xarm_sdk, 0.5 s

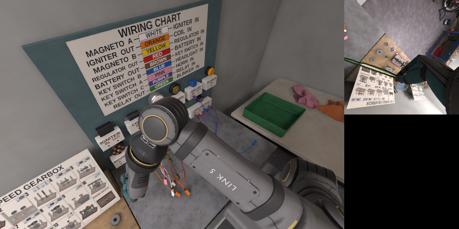R 338 414 445, 73 31 -61, -67 47 -57, 0, tips 13 35 105, 14 42 105, 5 38 53. Base. Camera 125 401 800, 60 -40 -69, -62 -78 -8
arm.set_servo_cartesian([338.2, 413.8, 445.3, -137.2, 33.6, -98.0])
arm.set_gripper_position(0)
arm.move_thumb(13.0, 34.6, 105.2)
arm.move_index(14.4, 41.8, 105.1)
arm.move_middle(5.2, 38.0, 52.8)
base.move(0.0, 0.0, 0.0)

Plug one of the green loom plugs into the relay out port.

arm.set_servo_cartesian([328.1, 442.3, 467.3, -135.0, 37.2, -92.7])
arm.move_thumb(16.6, 66.3, 88.6)
arm.move_index(20.0, 12.4, 87.6)
arm.move_middle(5.2, 38.0, 52.7)
base.move(-0.1, 0.0, 0.0)
